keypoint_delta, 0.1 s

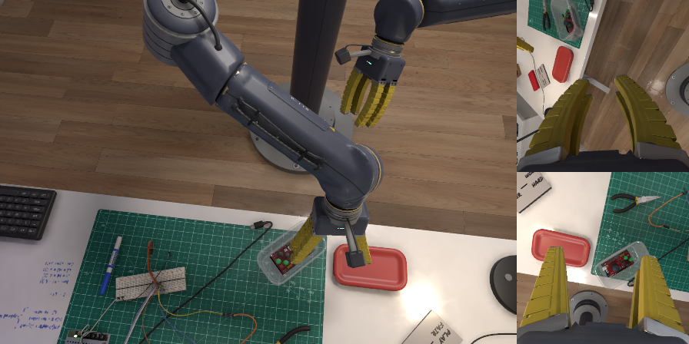R 127 729 119, -3 92 -40, -100 -3 0, 110. L 212 706 432, -24 82 -53, -36 43 83, 41. Camera 882, -2 92 39, 100 2 0

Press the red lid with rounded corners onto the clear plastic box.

R503503497521496523524504482 L500500500502498496499502504
